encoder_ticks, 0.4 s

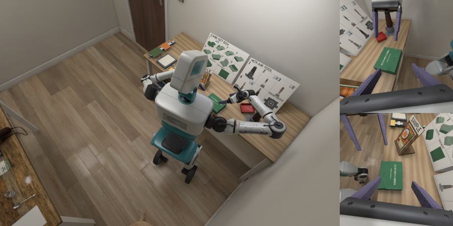R joints 117 71 -122 123 -73 48 -24, 424 -188 138, 22 51 -83, 92 -39 0, 110. L joints 42 40 -44 126 -101 74 -18, 369 6 134, 6 -71 -70, -100 -8 0, 109. Torso joints 316. Base. Camera -552 -260 1365, 44 27 -85, 51 -86 -1
3379,2858,656,3444,1219,2597,1771,110,2526,2498,1545,3484,904,2892,1842,109,316,0,0,2048

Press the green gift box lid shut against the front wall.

done
